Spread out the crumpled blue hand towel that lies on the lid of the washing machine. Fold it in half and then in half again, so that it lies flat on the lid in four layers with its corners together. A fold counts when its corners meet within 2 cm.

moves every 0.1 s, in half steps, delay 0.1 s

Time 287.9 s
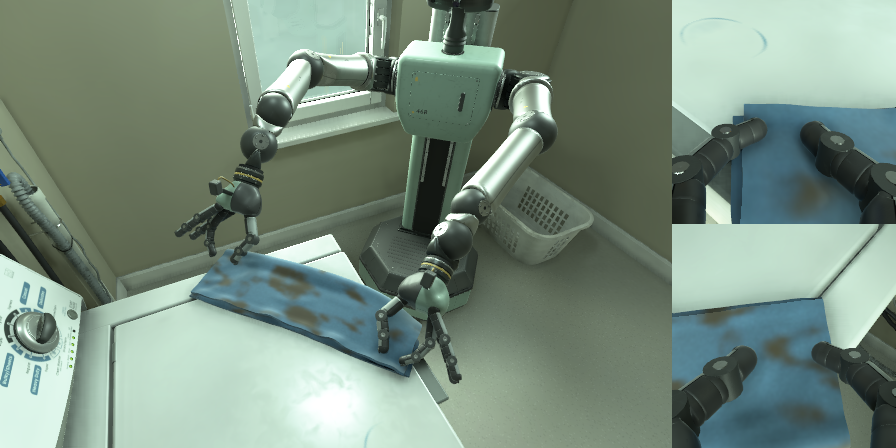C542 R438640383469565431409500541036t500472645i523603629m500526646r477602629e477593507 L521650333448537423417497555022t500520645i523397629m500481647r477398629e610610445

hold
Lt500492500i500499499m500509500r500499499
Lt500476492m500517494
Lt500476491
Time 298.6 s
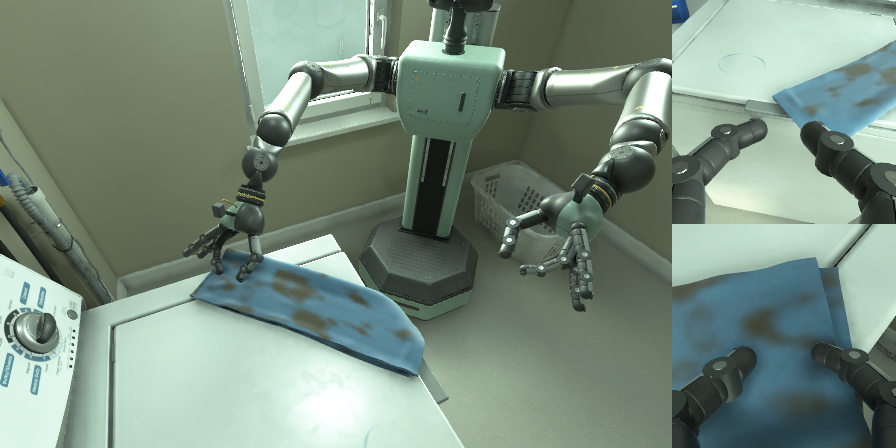C542 R439652381472567431409504541035t500472644i523603629m500526646r477602629e477600505 L568612350420537453449500586022t500520645i523397629m500481647r477399631e668585451

Rt500507499i500494505m500490498r500495505
Ri500494505m500490498r500494505
Ri500494505r500494505
Ri500494505m500498500r500494505
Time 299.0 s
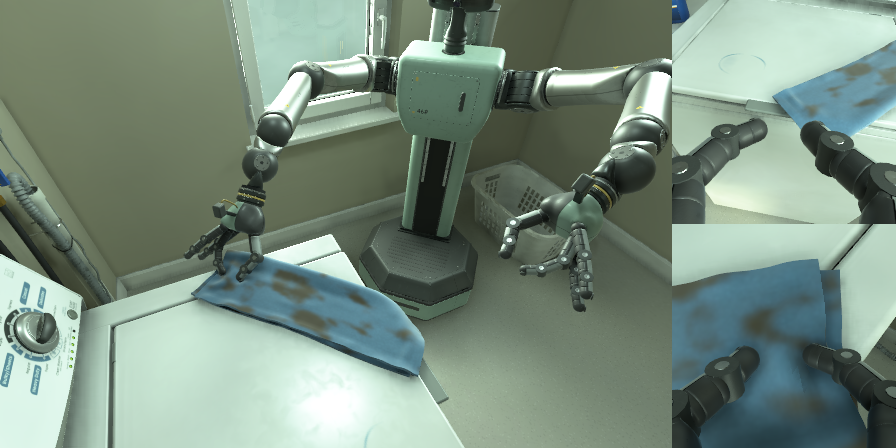C542 R439653381472567431409504541024t500476644i523597633m500518644r477598634e477600505 L569612350420537453449500586022t500520645i523397629m500481647r477399631e668585451

Rt500511501i500507494m500491500r500507494
Rt500523494m500484493
R498506506500500500500t500523493m500484493r500506494
Rt500524490m500485492r500504496
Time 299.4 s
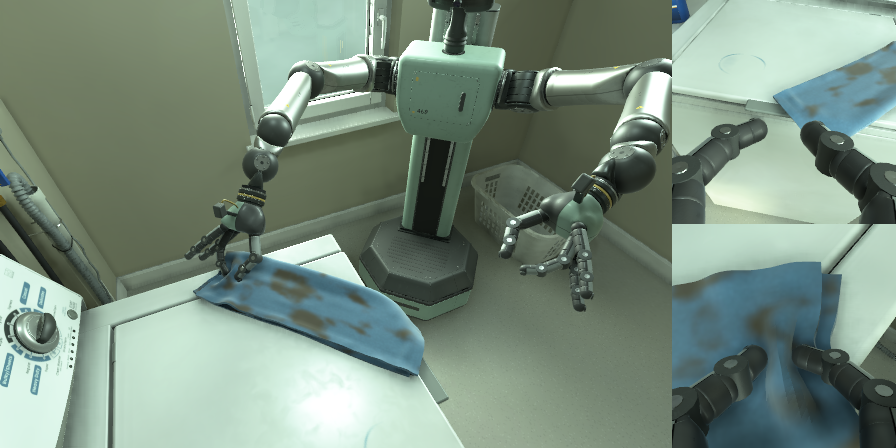C542 R439653381472567431409504541006t500485644i523602630m500509642r477601631e477600505 L569612350420537453449500586022t500520645i523397629m500481647r477399631e668585451

Rm500485492r500504496
hold
hold
Rm500485492
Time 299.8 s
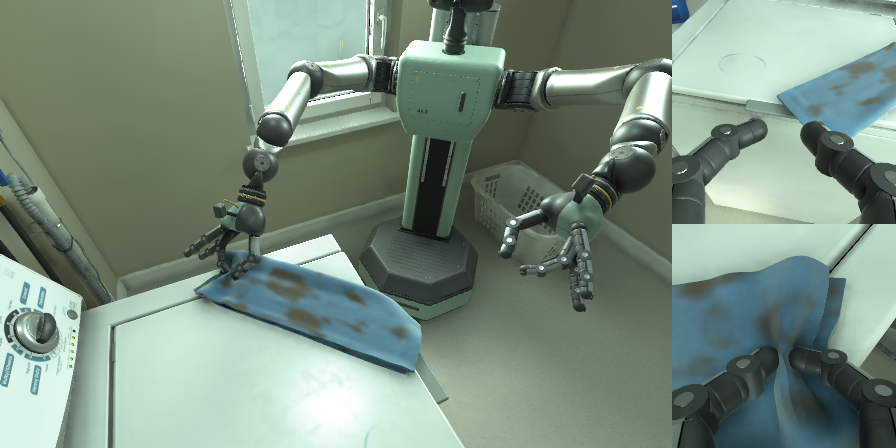C542 R439653381472567431409505541004t500489643i523604628m500511642r477602630e477600505 L569612350420537453449500586022t500520645i523397629m500481647r477399631e668585451

Rm500485493
hold
Rm500485493
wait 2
Rm500485493
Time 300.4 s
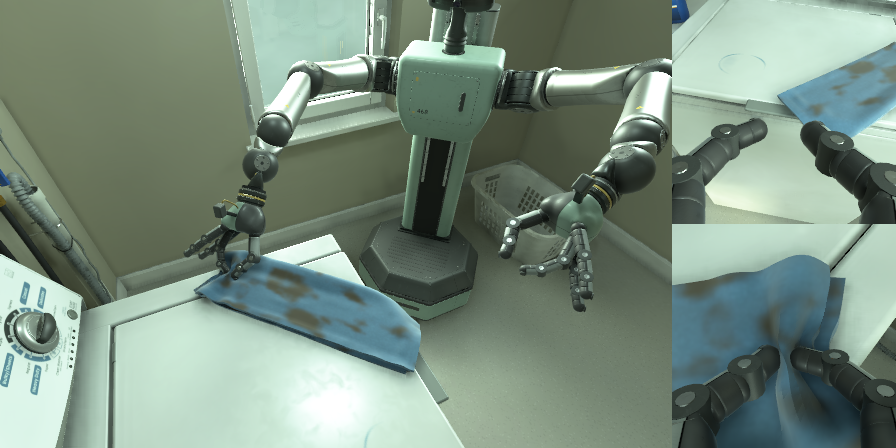C542 R439653381472567431409504541004t500489643i523604628m500512642r477602629e477600505 L569612350420537453449500586022t500520645i523397629m500481647r477399631e668585451

hold
hold
hold
hold
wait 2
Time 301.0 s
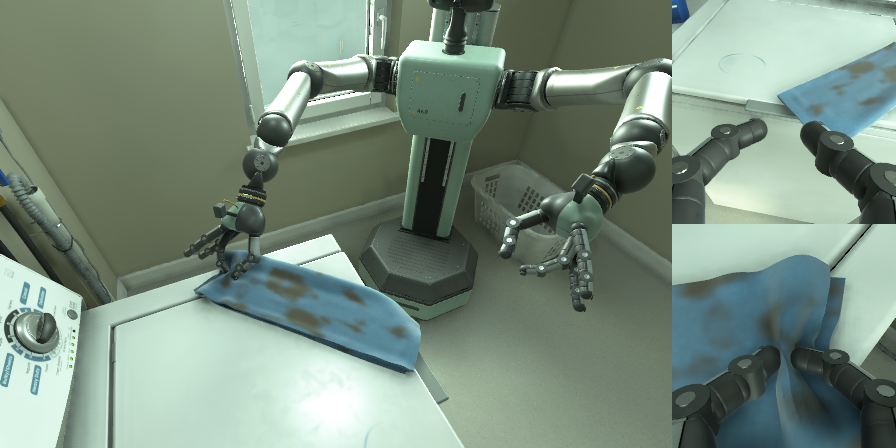C542 R439653381472567431409504541004t500490643i523604628m500512642r477602629e477600505 L569612350420537453449500586022t500520645i523397629m500481647r477399631e668585451

hold
hold
hold
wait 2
Rm500485493
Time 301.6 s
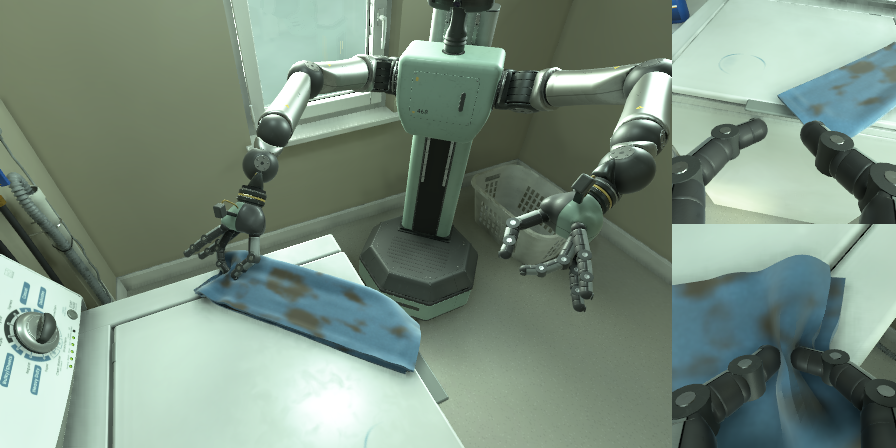C542 R439653381472567431409504541004t500490643i523604628m500512642r477603629e477600505 L569612350420537453449500586022t500520645i523397629m500481647r477399631e668585451

hold
hold
hold
hold
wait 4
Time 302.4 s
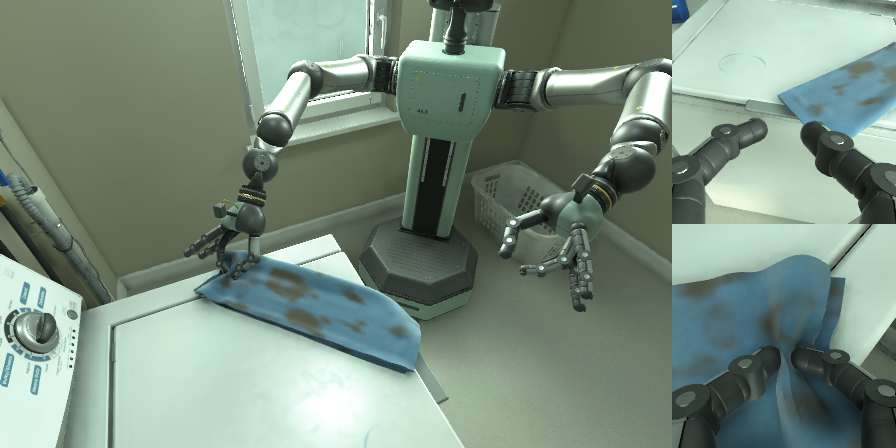C542 R439653381472567431409504541004t500490643i523604628m500512642r477603629e477600505 L569612350420537453449500586022t500520645i523397629m500481647r477399631e668585451

hold
hold
hold
hold
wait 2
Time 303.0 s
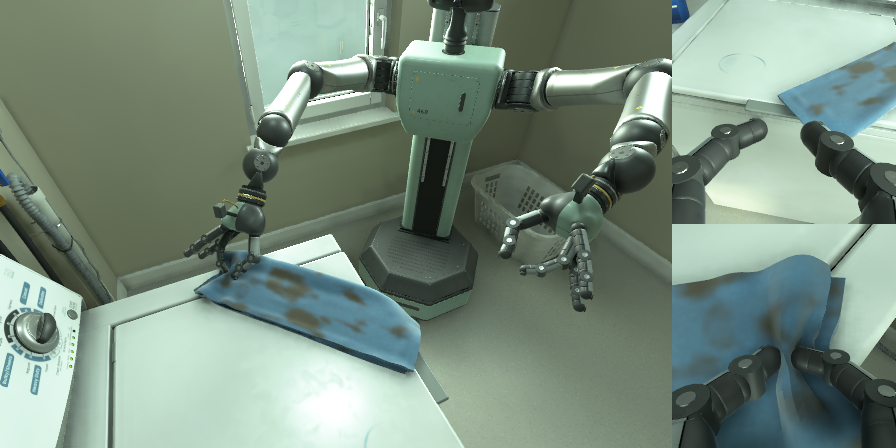C542 R439653381472567431409504541004t500490643i523604628m500512642r477603629e477600505 L569612350420537453449500586022t500520645i523397629m500481647r477399631e668585451

hold
Rm500485494
hold
hold
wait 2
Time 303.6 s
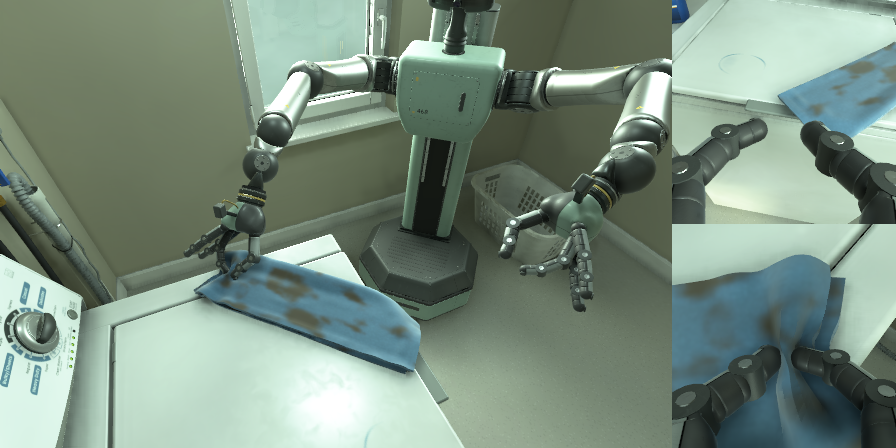C542 R439653381472567431409504541004t500490643i523604628m500512642r477603629e477600505 L569612350420537453449500586022t500520645i523397629m500481647r477399631e668585451

hold
hold
hold
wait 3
R496490505503500503500
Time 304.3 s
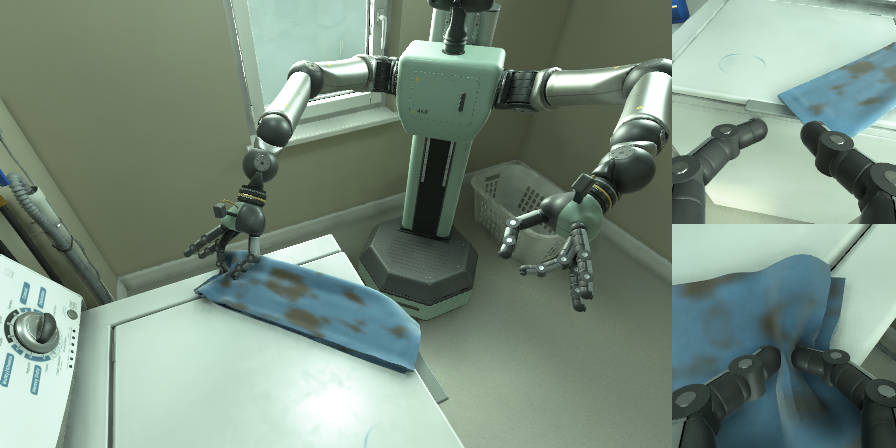C542 R439653381472567431409504541004t500490643i523604628m500512642r477603629e477600505 L569612350420537453449500586022t500520645i523397629m500481647r477399631e668585451

R495476507
R494470506502500505500
R486474510m500485493
R480480514501500503500
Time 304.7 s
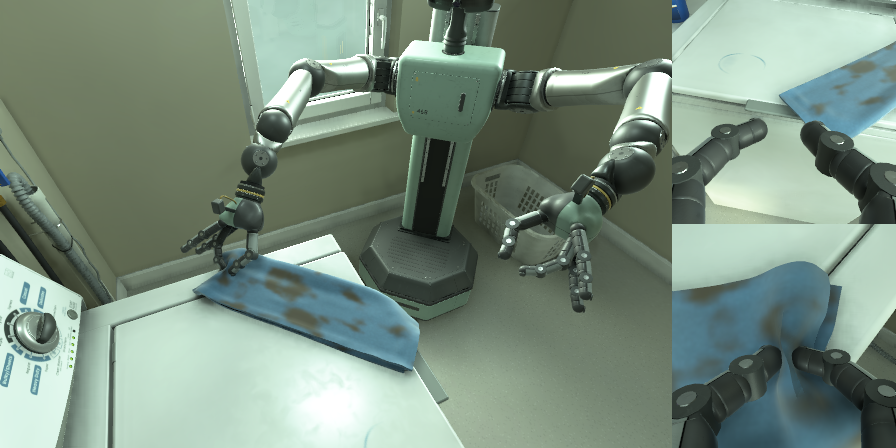C542 R438649382470567432409501541004t500490643i523604628m500512642r477603629e478597505 L568612350420537453449500586022t500520645i523397629m500481647r477399631e668585451

R471486515501500503500 L499498504
R462490518
R453492523m500485494
R448494526
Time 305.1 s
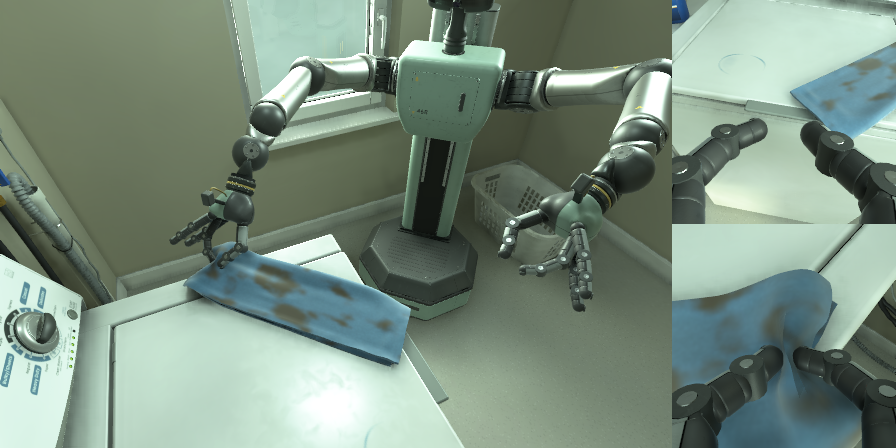C542 R431646384470568433409500541004t500491643i523604628m500513642r477603629e477597506 L568612350420537453449500586022t500520645i523397629m500481647r477399631e668585451

R451494525
R451494525 L501498503
R451492525
R456494522
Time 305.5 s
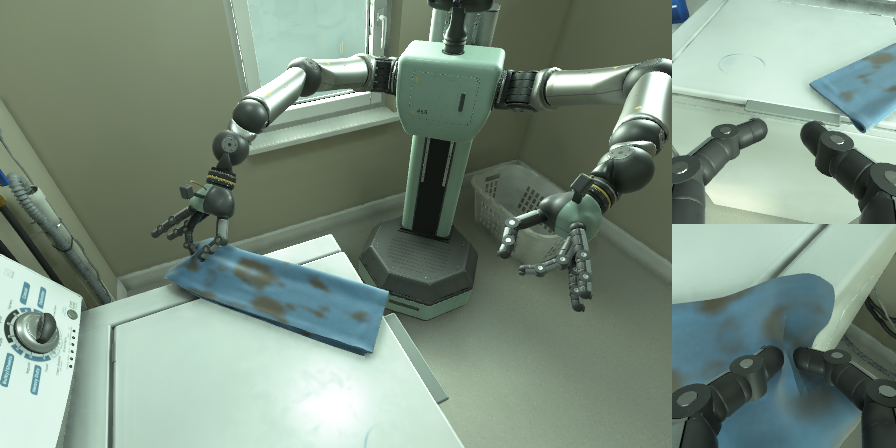C542 R419645389470568433409500541004t500491643i523604628m500513642r477603629e475599507 L568612350420537453449500586022t500520645i523397629m500481647r477399631e668585451

R468494518
R485496512
hold
hold
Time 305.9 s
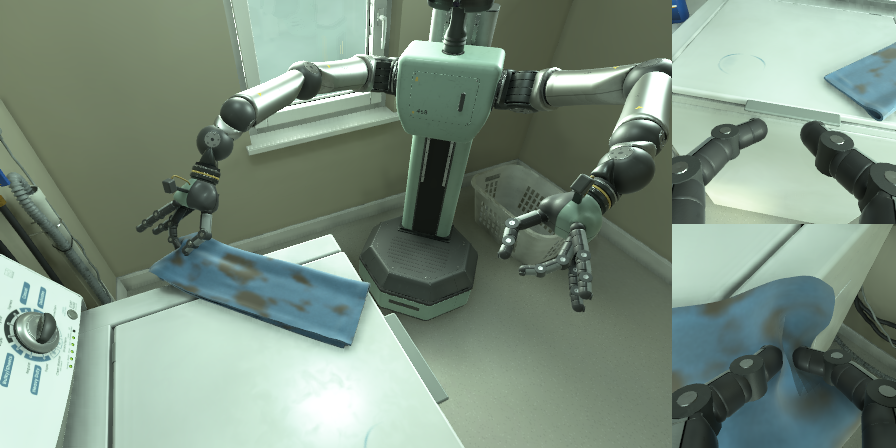C542 R413644391470568433409500541004t500491643i523604628m500513642r477603629e476600506 L568612350420537453449500586022t500520645i523397629m500481647r477399631e668585451

hold
hold
hold
R502500507
hold
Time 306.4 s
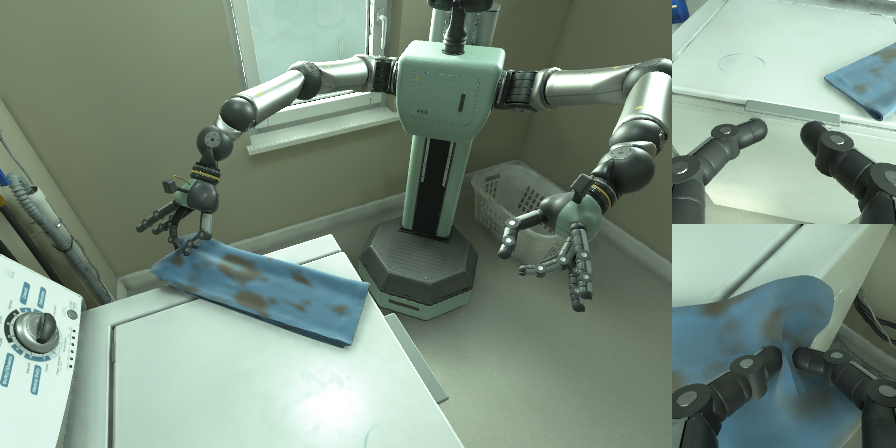C542 R413644391470568433409500541004t500491643i523604628m500513642r477603629e475600506 L568612350420537453449500586022t500520645i523397629m500481647r477399631e668585451

hold
R502498507
hold
R504496506
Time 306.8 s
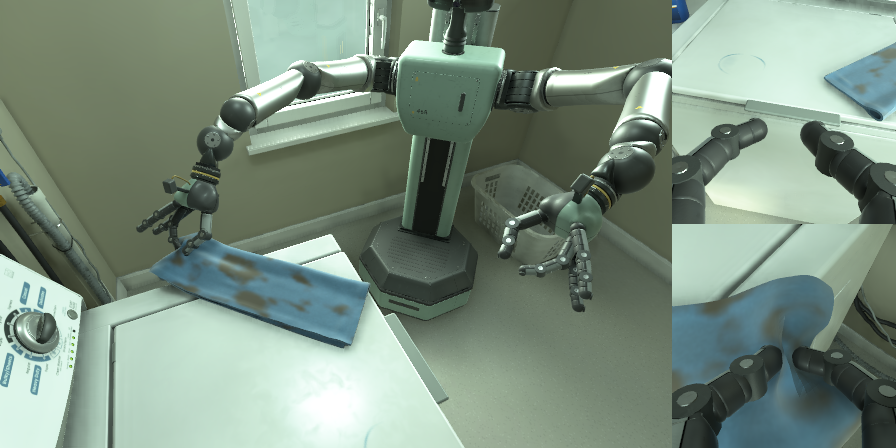C542 R413644392470568433409500541004t500491643i523604628m500513642r477603628e475600507 L568612350420537453449500586022t500520645i523397629m500481647r477399631e668585451

R518484498
R532468493497500501500
R547452487
R554444486498500499500
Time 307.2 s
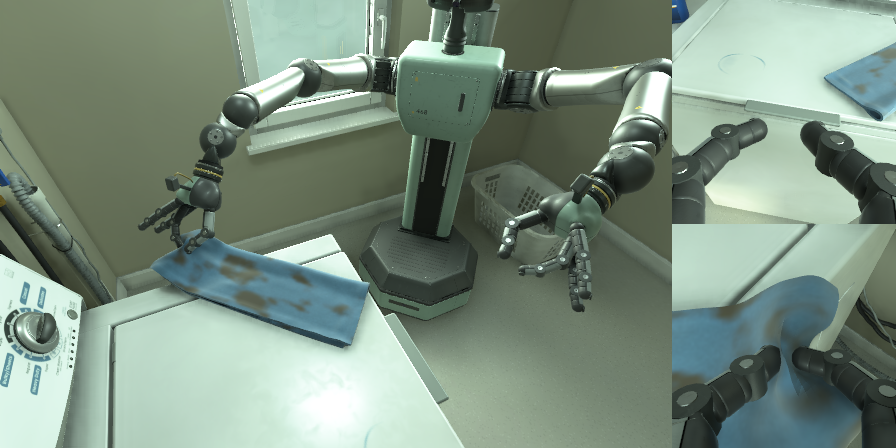C542 R418640390469567432409499541004t500491643i523604628m500513642r477603628e476596507 L568612350420537453449500586022t500520645i523397629m500481647r477399631e668585451

R563442480498498499500r500501499
R563444478497498501500
R563444480
R564448481497500501500
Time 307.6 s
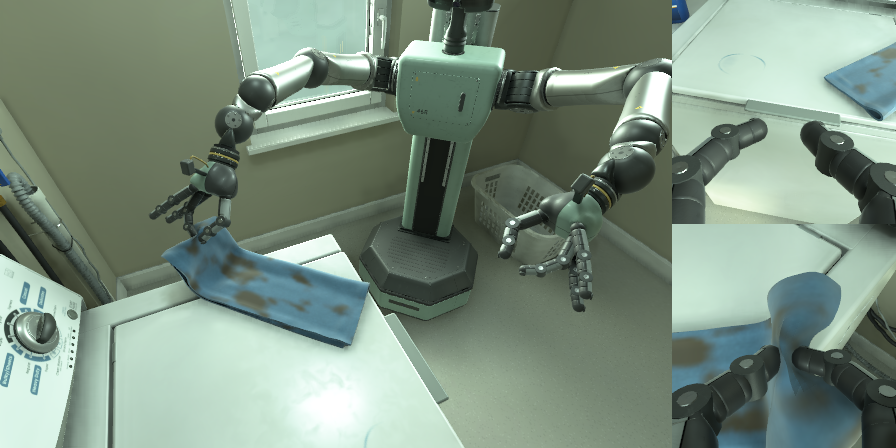C542 R431627384470565431408500540004t500491643i523604628m500513642r477603629e483589504 L568612350420537453449500586022t500520645i523397629m500481647r477399631e668585451

R565448479496500501500
R568452478496498501500
R568456478
R570464477497500501500
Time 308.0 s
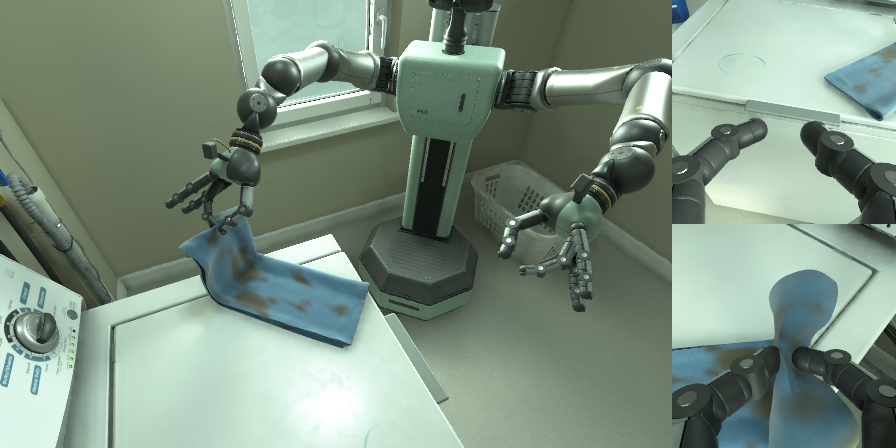C542 R445616378470563429408500540004t500491643i523604628m500513642r477603629e493585500 L568612350420537453449500586022t500520645i523397629m500481647r477399631e668585451

R573480475495500502500
R570500477
R565520479497498501500
R558536481497498501500
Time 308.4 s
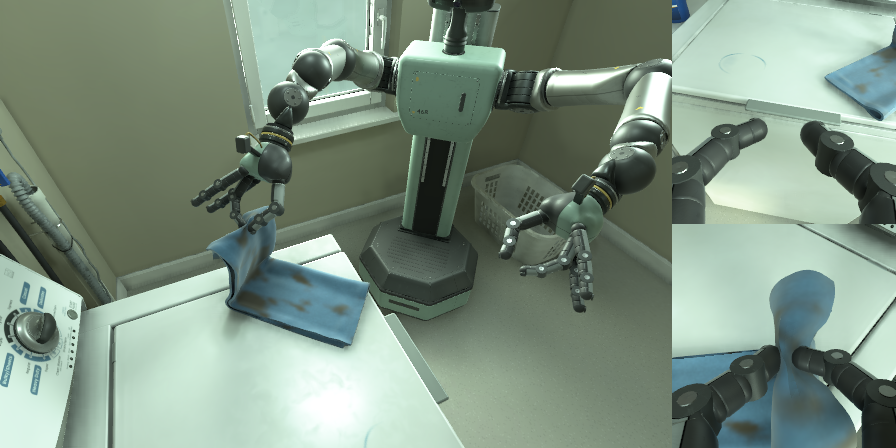C542 R461614372469561427408500539004t500491643i523604628m500513642r477603629e500585497 L568612350420537453449500586022t500520645i523397629m500481647r477399631e668585451

R556546482497498501500
R551548482499498502500
R546546485499498504500
R541544487500498506500
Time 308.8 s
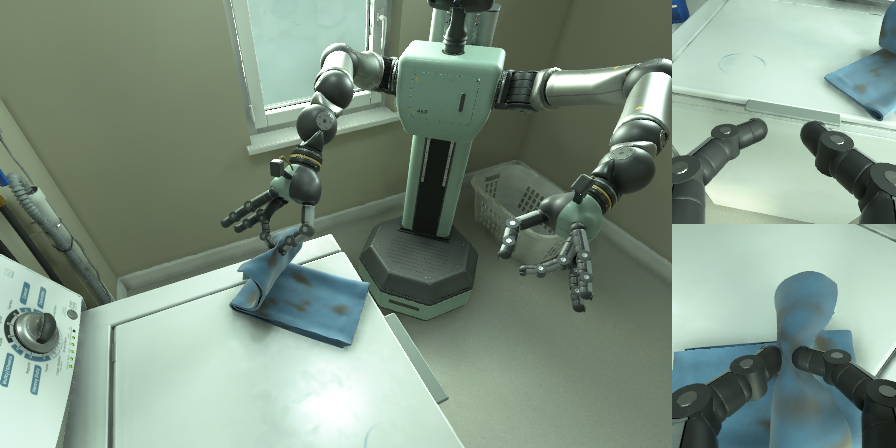C542 R472624367469560426408499538004t500491643i523604628m500513642r477603629e501588495 L568612350420537453449500586022t500520645i523397629m500481647r477399631e668585451

R533542491502500507500
R531542492502500507500
R528544493501500509500
R528546493503500510500
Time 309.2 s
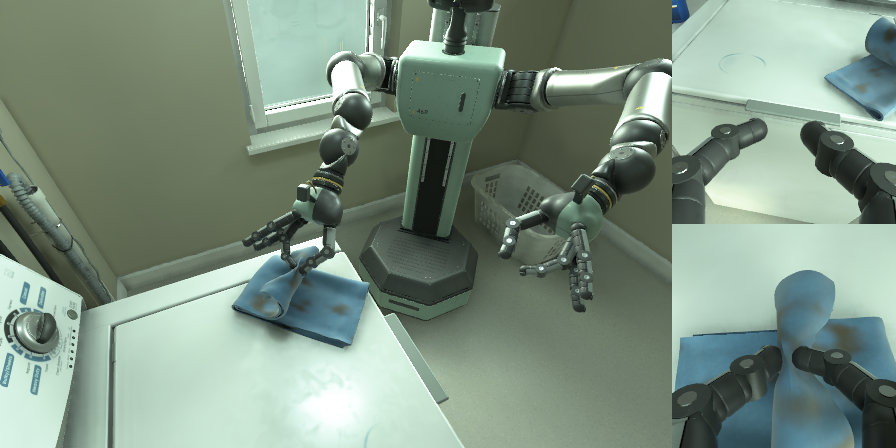C542 R480634364466559427408493538004t500491643i523604628m500513642r477603629e505592492 L569612350420537453449500586022t500520645i523397629m500481647r477399631e668585451

R524538494503500510500
R521532495501500509500
R511516500501500504500
hold
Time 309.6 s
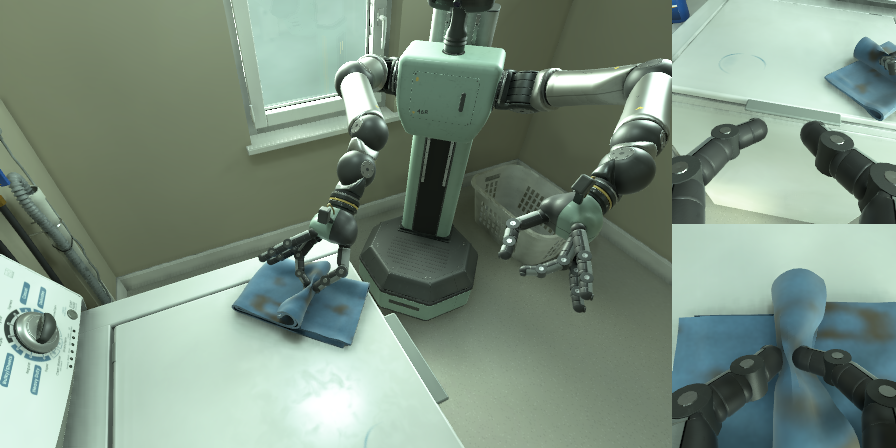C542 R485642361462558428408486538004t500491643i523604628m500513642r477603629e510596489 L569612350420537453449500586022t500520645i523397629m500481647r477399631e668585451

R498498506
hold
hold
hold
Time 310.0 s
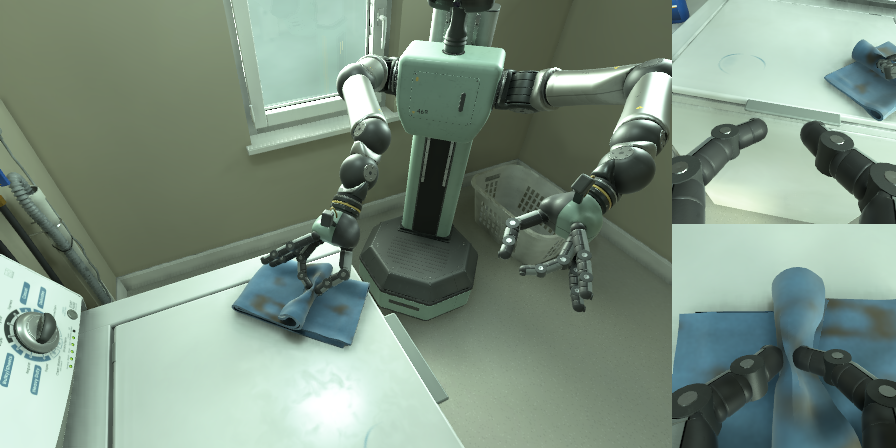C542 R485642361462558428408486538004t500491643i523604628m500513642r477603629e510596489 L568612350420537453449500586022t500520645i523397629m500481647r477399631e668585451

R498498506
R496498505
hold
hold
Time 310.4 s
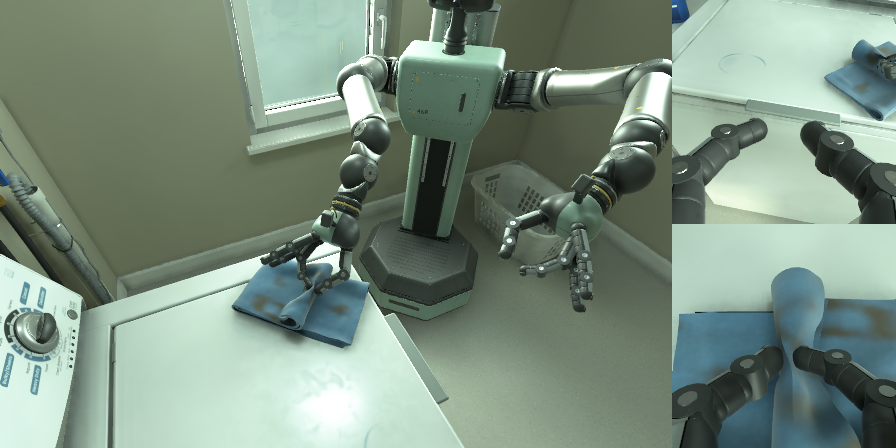C542 R485642361462558428408486538004t500491643i523604628m500513642r477603629e510597489 L568612350420537453449500586022t500520645i523397629m500481647r477399631e668585451

hold
hold
hold
hold
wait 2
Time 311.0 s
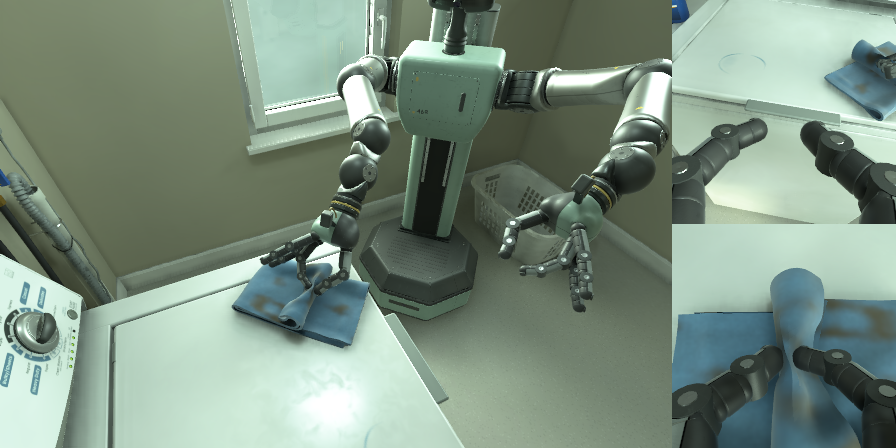C542 R485642361462558428408486538004t500491643i523604628m500513642r477603629e510597489 L568612350420537453449500586022t500520645i523397629m500481647r477399631e668585451

R504498508
R509498512
R510500512
R510502512
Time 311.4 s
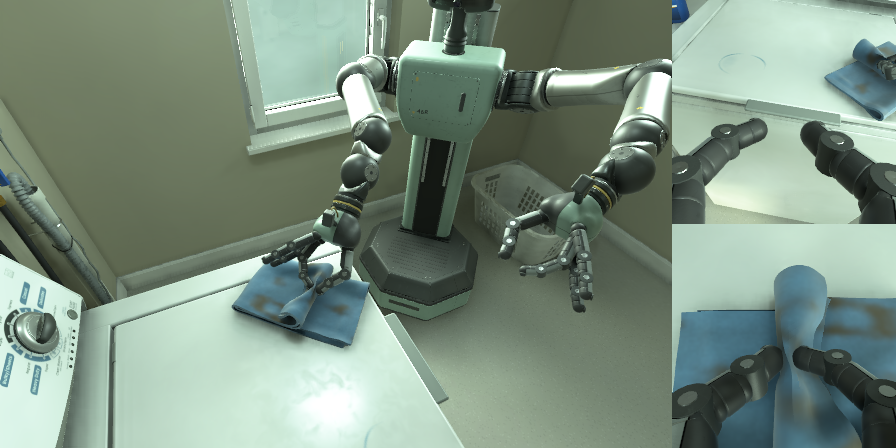C542 R486642362462558428408486538004t500491643i523604628m500513642r477603629e509595490 L568612350420537453449500586022t500520645i523397629m500481647r477399631e668585451

hold
hold
hold
hold
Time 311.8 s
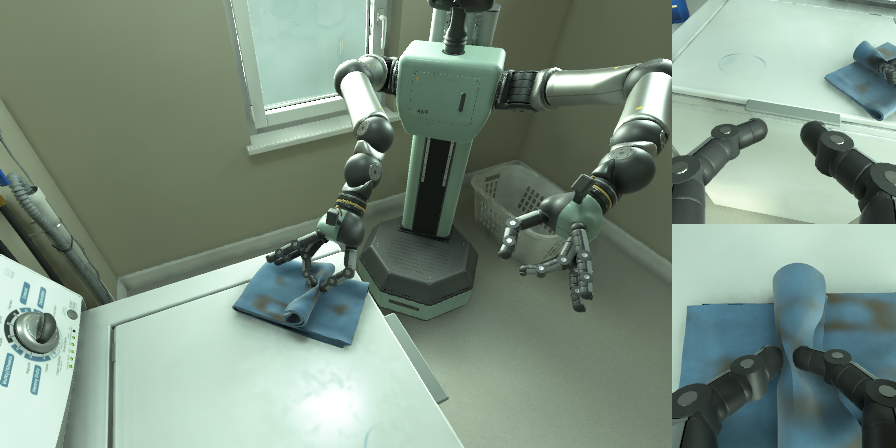C542 R487642363462558428408487538004t500491643i523604628m500513642r477603629e508595490 L568612350420537453449500586022t500520645i523397629m500481647r477399631e668585451

hold
hold
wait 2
Rt500486502i500499501m500508505r500499500
Rt500479502m500513505
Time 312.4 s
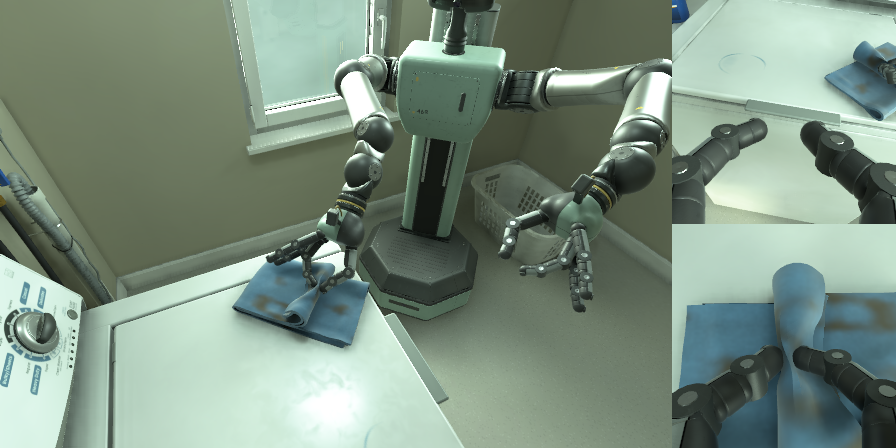C542 R487642363462558428408486538007t500489643i523604628m500514643r477602629e508595490 L568612350420537453449500586022t500520645i523397629m500481647r477399631e668585451

Rt500475502m500518505r500501499
Rt500485501m500510502r500502498
Rt500496500m500502500
Rt500502500m500498499r500504496
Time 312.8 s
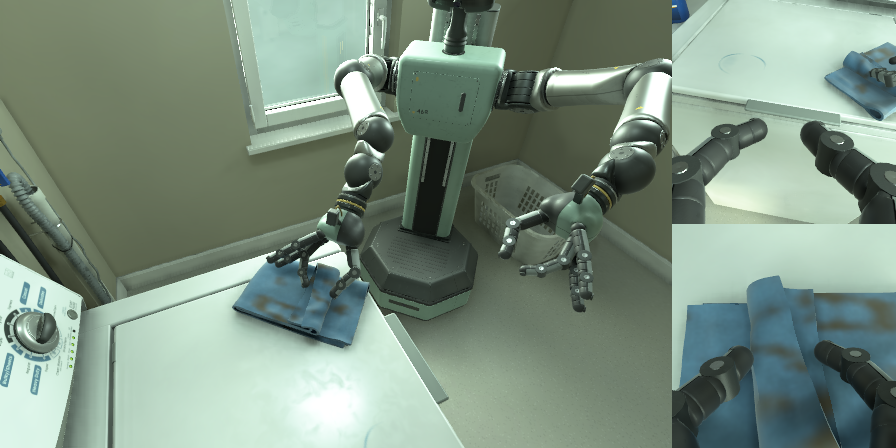C542 R487642363462558428408486538040t500469645i523603629m500528648r477599632e508595490 L568612350420537453449500586022t500520645i523397629m500481647r477399631e668585451

Rr500503497
Rm500499499r500503498
hold
Rr500503497
R495496507t500502500m500498500
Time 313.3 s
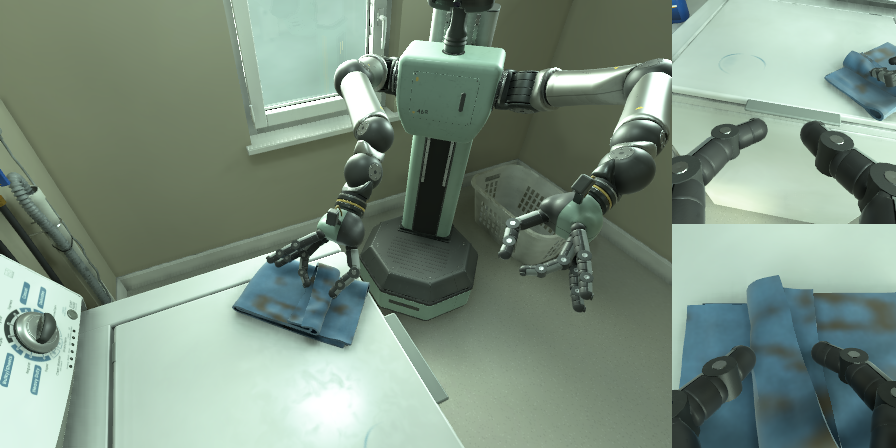C542 R487642363462558428408486538036t500472645i523603629m500526647r477601631e508595490 L568612350420537453449500586022t500520645i523397629m500481647r477399631e668585451

R481486512501500504500t500505500m500495500
R463476519504500508500t500506500
R446484525t500505500m500495500
R436498530501500503500t500501500m500499500
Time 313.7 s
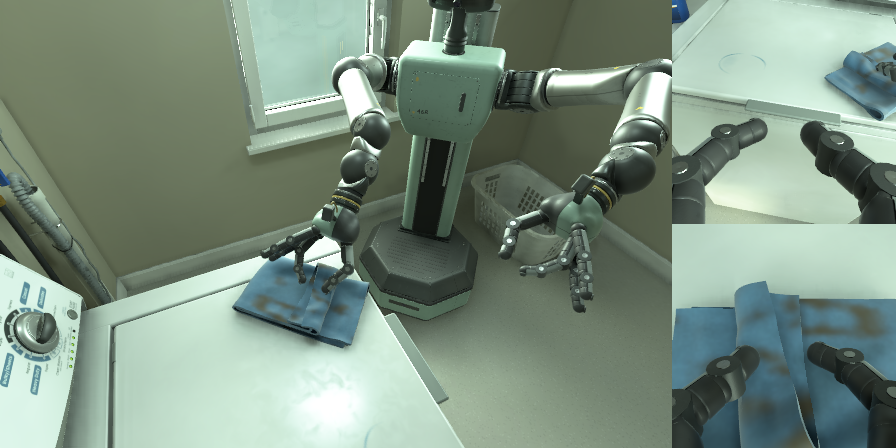C542 R482639365460558429409483537028t500476645i523603629m500522647r477602629e504592492 L569612350420537453449500586022t500520645i523397629m500481647r477399631e668585451

R437506528t500507498i500498502m500489497r500498502
R447510523t500502500i500499500m500499500r500501500
R469518516t500504499m500496499r500500501
R486526510t500509497i500497503m500488496r500497503
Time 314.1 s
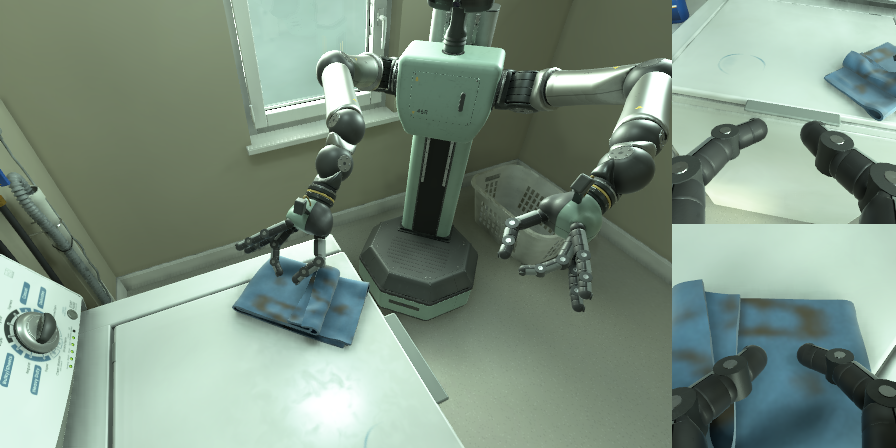C542 R469641370459558429409482537018t500480644i523601630m500516646r477603629e495591497 L568612350420537453449500586022t500520645i523397629m500481647r477399631e668585451

R506526500t500501500i500502499m500499500r500500499
R518520496t500498501m500505502r500501499e507530486
R533508491m500508503
R541502487
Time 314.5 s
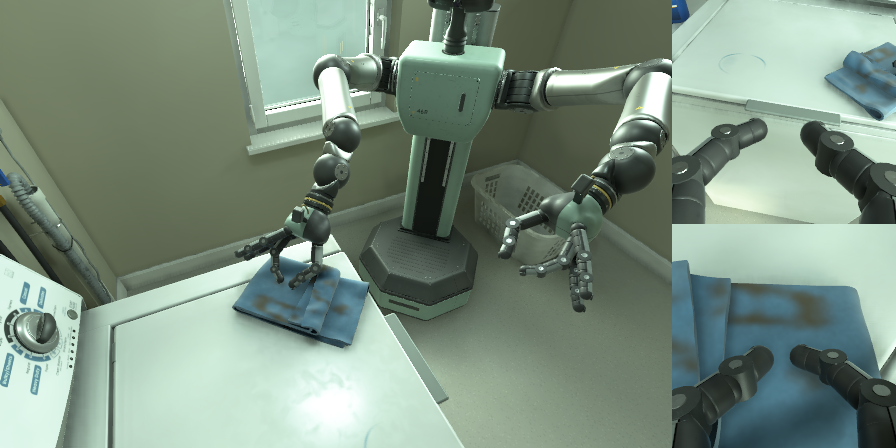C542 R472647369460558429409482537015t500482644i523603629m500515646r477602630e496595495 L569612350420537453449500586022t500520645i523397629m500481647r477399631e668585451

R549494484
R549496484
R548496486
R548498486
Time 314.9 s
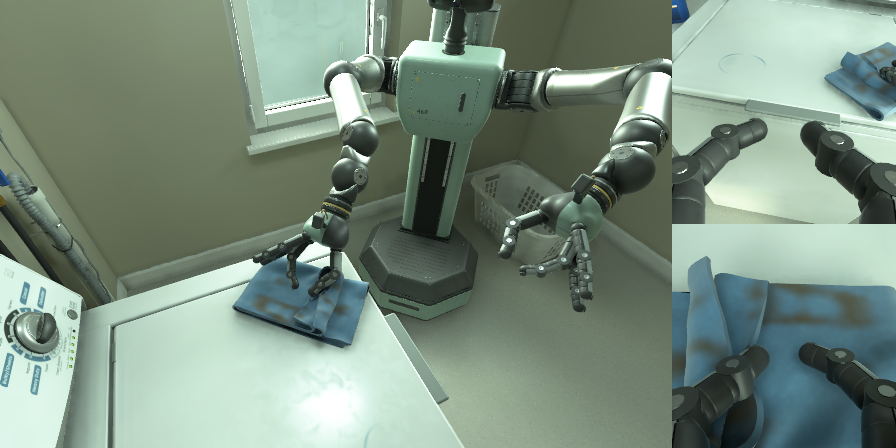C542 R482646365460558429409482537019t500481645i523603629m500518647r477602629e505597490 L569612350420537453449500586022t500520645i523397629m500481647r477399631e668585451

R546496485
R546496485497500501500
R545492489
R539484491498500499500
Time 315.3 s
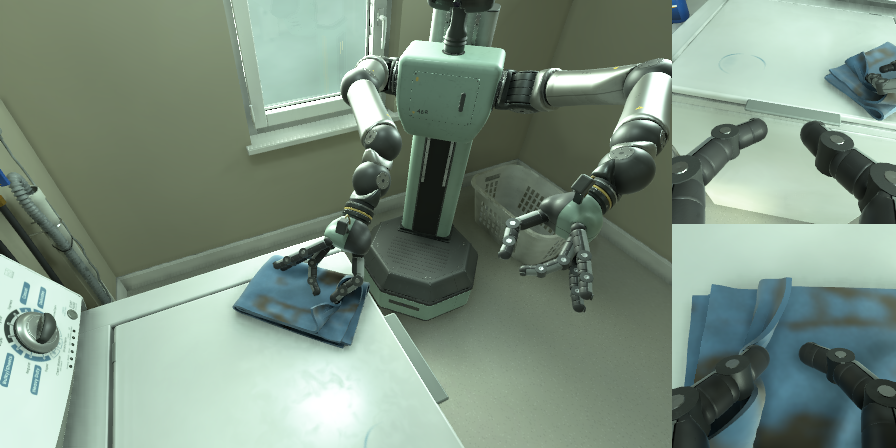C542 R493646360459557429409482537019t500481645i523603629m500518647r477602629e516600487 L569612350420537453449500586022t500520645i523397629m500481647r477399631e668585451

R527466497497500497500
R514450503496500494500
R505444508496500494500
R507452509498498495500
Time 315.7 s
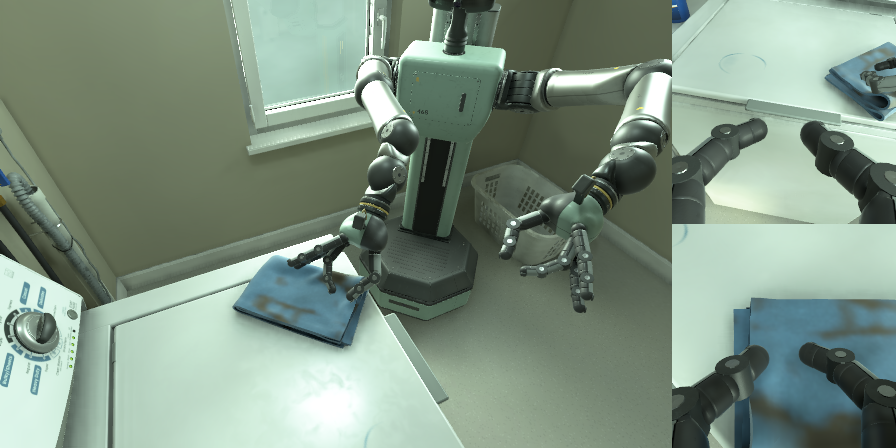C542 R498637358461557427409485538019t500481645i523603629m500518647r477602629e522598487 L569612350420537453449500586022t500520645i523397629m500481647r477399631e668585451

R504470508
hold
hold
hold
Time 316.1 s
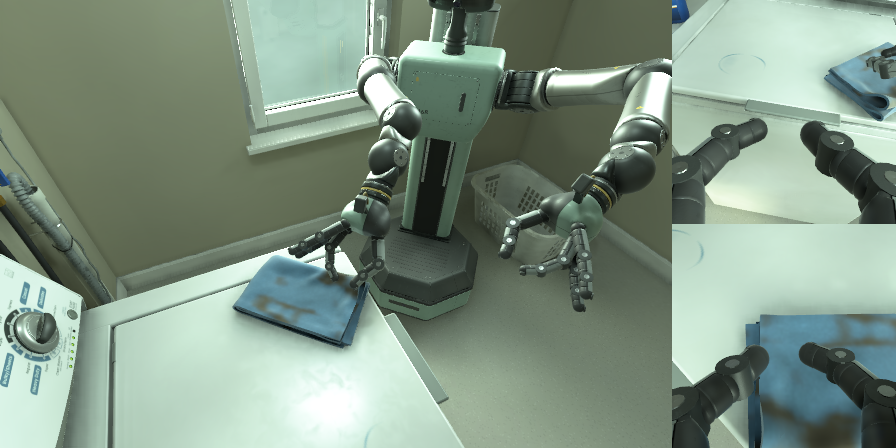C542 R499632359462557427408487537019t500481645i523603629m500518647r477602629e523597487 L569612350420537453449500586022t500520645i523397629m500481647r477399631e668585451

hold
hold
R497498509
hold
hold
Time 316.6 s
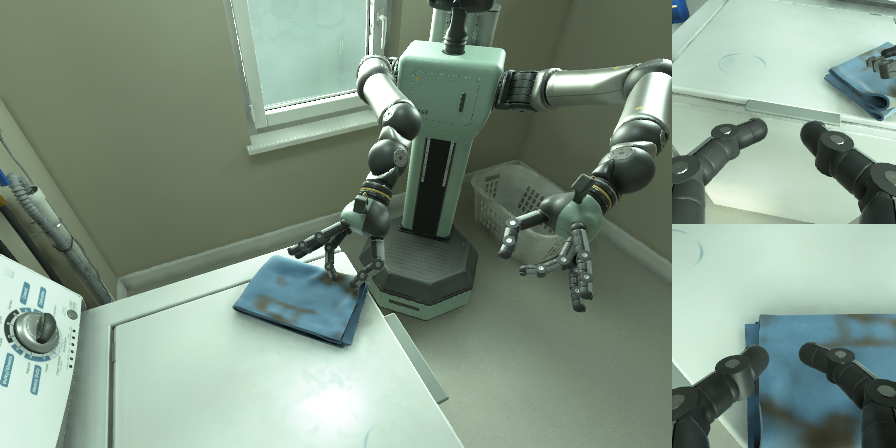C542 R499632359462557427408487537019t500481645i523603629m500518647r477602629e522596487 L569612350420537453449500586022t500520645i523397629m500481647r477399631e668585451

hold
R477508511499500502500
R451516512499500504500
R431520513498500506500
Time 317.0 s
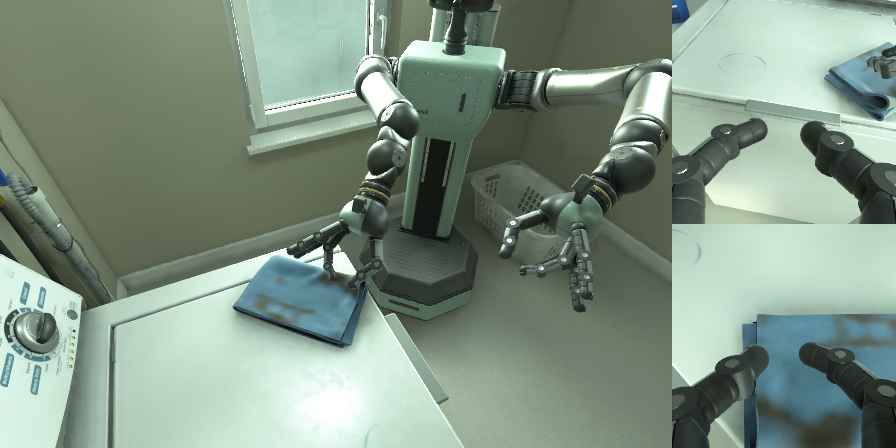C542 R495634360462556427408486537019t500481645i523603629m500518647r477602629e516595488 L569612350420537453449500586022t500520645i523397629m500481647r477399631e668585451

R425522513499500508500
R429522513500500506500
R443522511501500504500
R456522510501500504500
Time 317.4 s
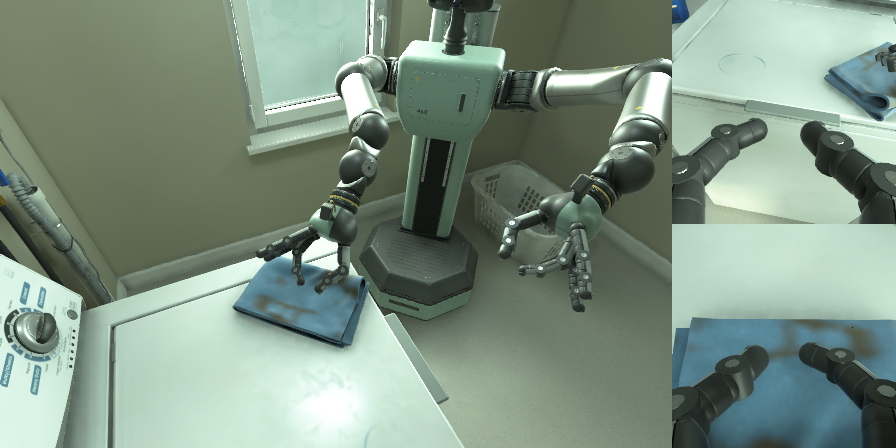C542 R480639361459554427409482537019t500481645i523603629m500518647r477602629e507597490 L568612350420537453449500586022t500520645i523397629m500481647r477399631e668585451

R468524507499500504500
R477526504
R482530504500500500500
R486530503
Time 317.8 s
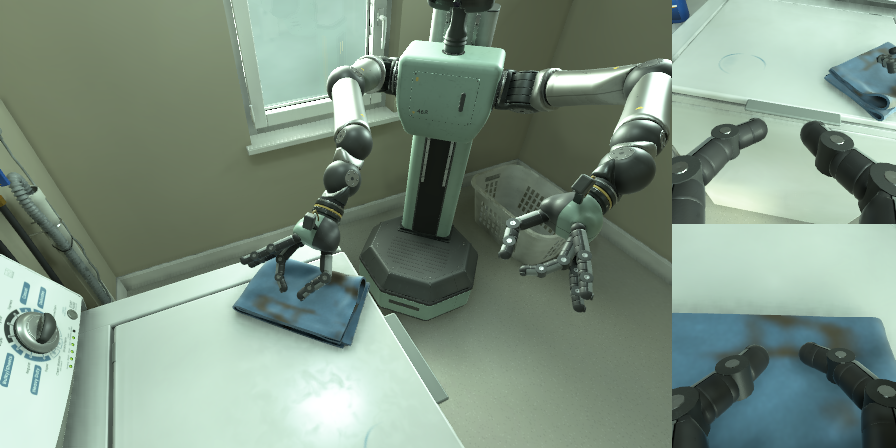C542 R474645362458553427409480537019t500481645i523603629m500518647r477602629e503600490 L568612350420537453449500586022t500520645i523397629m500481647r477399631e668585451

R490524505
R494514506
hold
hold
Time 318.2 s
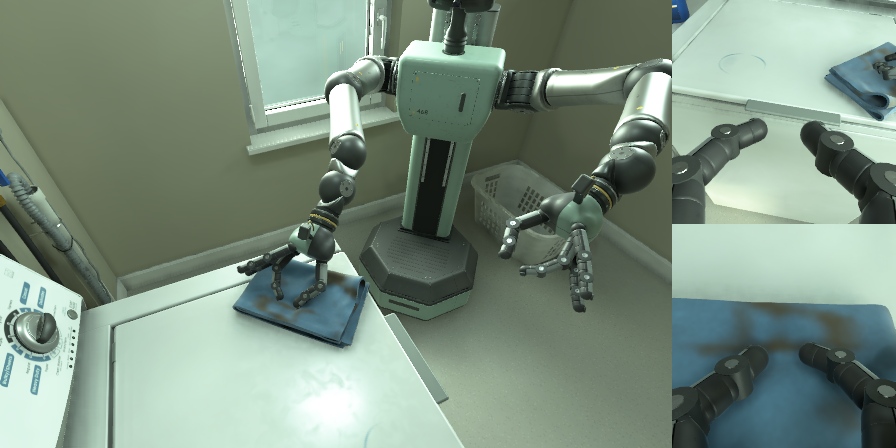C542 R472649362458553427409480537020t500480645i523603629m500518647r477602629e502601490 L569612350420537453449500586022t500520645i523397629m500481647r477399631e668585451

hold
R508502503
R517500500
R526500499
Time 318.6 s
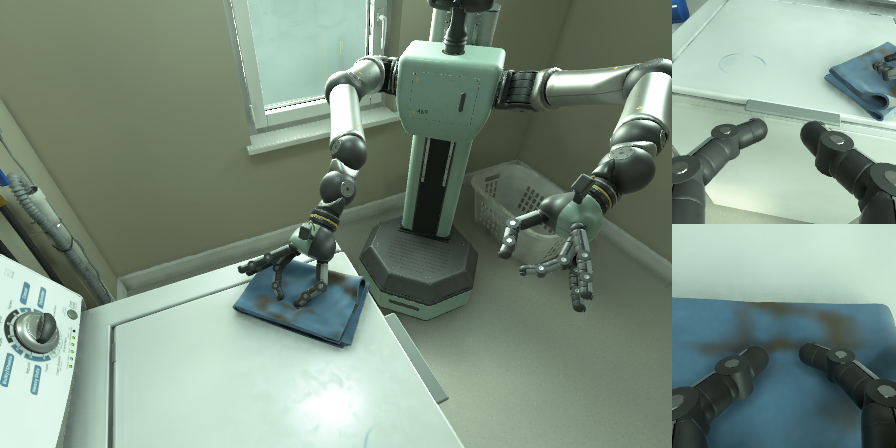C542 R473649361458553427410480537018t500482644i523603629m500518647r477602629e503602490 L568612350420537453449500586022t500520645i523397629m500481647r477399631e668585451

R530500500
R521500501
Rt500497501
R501500504t500496502
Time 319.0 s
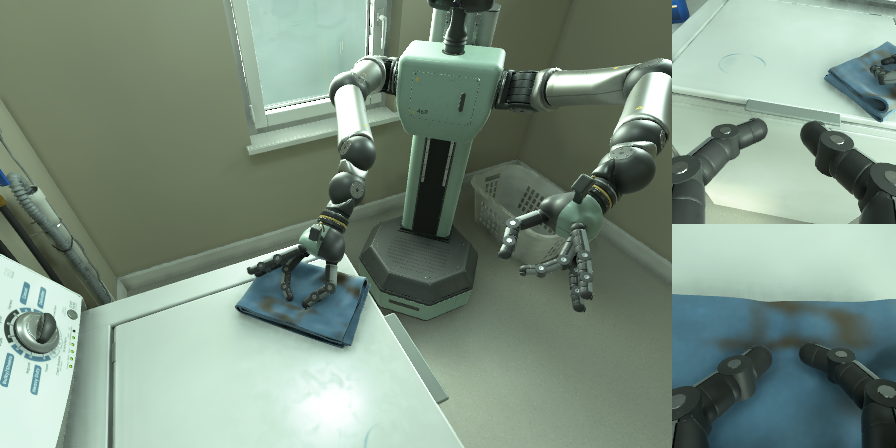C542 R477649361458553427409480537017t500483644i523603629m500518647r477602629e505602489 L569612350420537453449500586022t500520645i523397629m500481647r477399631e668585451

hold
R503500503t500495502
R515500501
R529500498
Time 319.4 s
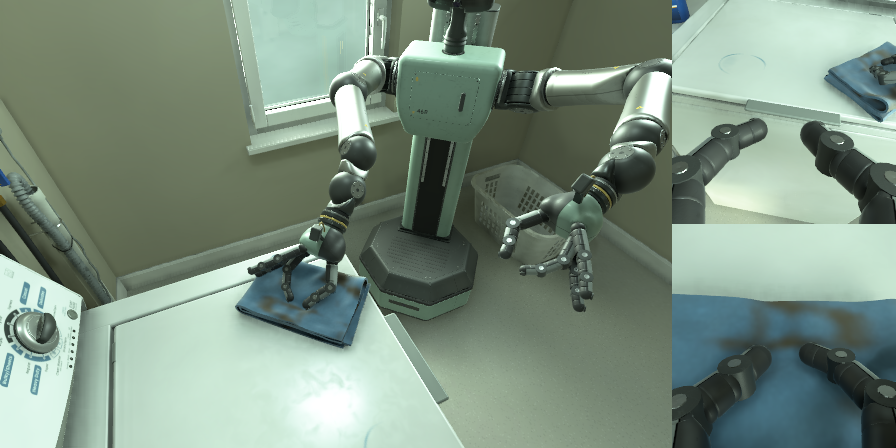C542 R478649360458553427409480537018t500482645i523603629m500518647r477602629e506602489 L568612350420537453449500586022t500520645i523397629m500481647r477399631e668585451

R536500496t500495501
R538500495t500494501
R538500495
R536500496
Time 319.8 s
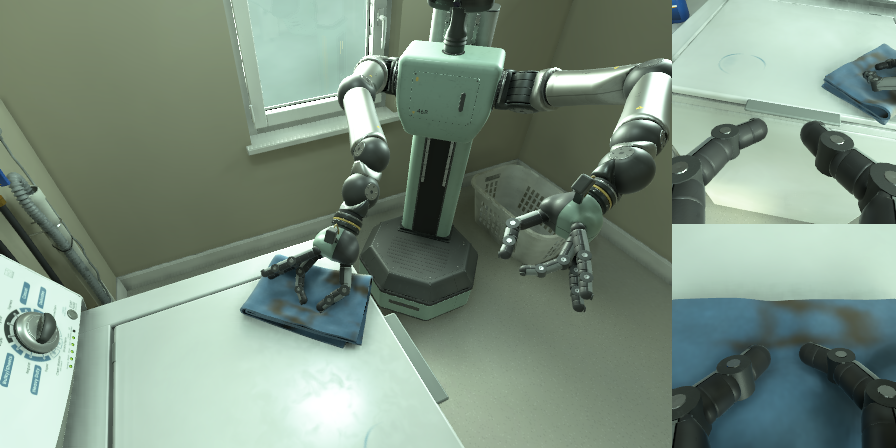C542 R486649358458553427409480537019t500481645i523603629m500518647r477602629e512603487 L569612350420537453449500586022t500520645i523397629m500481647r477399631e668585451

R530498498
R525492501t500495501
R519476505501500496500
R516458510500500494500
